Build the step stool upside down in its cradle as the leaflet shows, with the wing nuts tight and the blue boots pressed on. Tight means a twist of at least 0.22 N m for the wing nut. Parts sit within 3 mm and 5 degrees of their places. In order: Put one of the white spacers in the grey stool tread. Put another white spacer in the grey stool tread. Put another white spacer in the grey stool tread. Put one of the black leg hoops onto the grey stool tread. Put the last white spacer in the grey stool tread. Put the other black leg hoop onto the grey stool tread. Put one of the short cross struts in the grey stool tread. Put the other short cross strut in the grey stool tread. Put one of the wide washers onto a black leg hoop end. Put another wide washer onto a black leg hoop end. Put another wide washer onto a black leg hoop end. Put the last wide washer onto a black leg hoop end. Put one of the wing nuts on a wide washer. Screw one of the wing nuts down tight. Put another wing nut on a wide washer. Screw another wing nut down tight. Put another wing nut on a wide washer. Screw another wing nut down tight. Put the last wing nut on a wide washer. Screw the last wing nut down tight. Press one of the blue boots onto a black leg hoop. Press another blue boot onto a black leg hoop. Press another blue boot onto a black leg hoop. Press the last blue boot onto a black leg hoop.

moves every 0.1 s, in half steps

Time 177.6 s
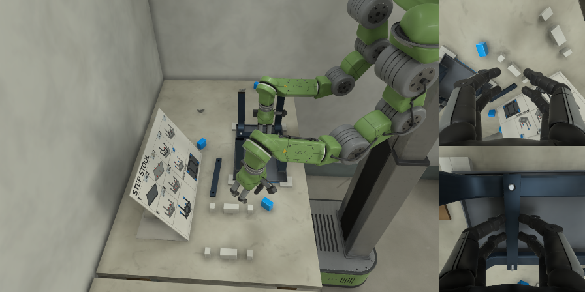C545 R542743507501600503494503400018t519484647i518518646m482517646r482483646e618685520 L515713405489599511423499436037t518527646i518473646m482473646r482527646e592672416

Rt500499500i500501500m500501500r500499500 L458538557496530496500
Rt500499500i500501500m500501500r500499500 L449544566494536496500
Rt500499500i500501500m500501500r500499500 L448544572494540498500
R502500502t500498500i500501500m500502500r500498500 L448544574494540498500
R502482502t500494500i500505500m500505500r500495500 L450542576492540499500
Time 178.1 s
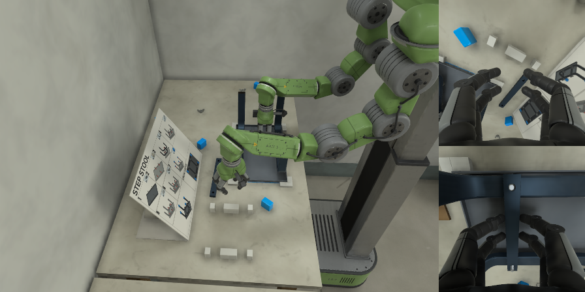C545 R542743507501600503494503400024t519481647i518521647m482520647r482480646e618685520 L502725422497600509406500465037t518527646i518473646m482473646r482527646e580674420

R500462504500500498500t500491500i500509500m500508500r500492500 L450542578492540501500
R495438510499500490500t500493500i500506500m500506500r500494500e468470497 L450544580492540503500
R490422523498502480500i500502500m500503500e448450496 L452544580492538503500e474496520
R489418543498506476500e460466497 L462544579492536503500e455488538
R493428565498506476500 L472544576492534501500
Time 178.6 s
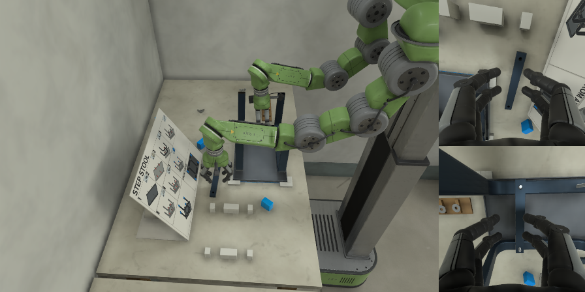C545 R541727512512599502492503400038t519473647i518527647m482527647r482473646e610678519 L491736440499600503400499497037t518527646i518473646m482473646r482527646e566672429

R501448582498504480500 L485534561494528502500
R513468593499502484500 L494522545496520504500
R520494601e498438522 L500512526498510502500e497502510
R516514603 L501500512500504502500
R514530597502498506500 L502498504
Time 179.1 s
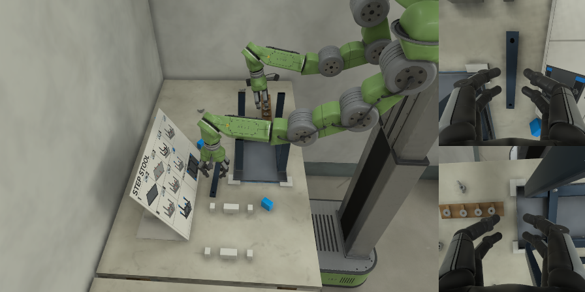C545 R543721536523597499490502400038t519473647i518527647m482527647r482473646e606665525 L489742450499600499401499513037t518527646i518473646m482473646r482527646e562670434

R512540595503498510500
R511542593503498512500
R513542591503496514500
R519542589503496518500
R525540584504496522500
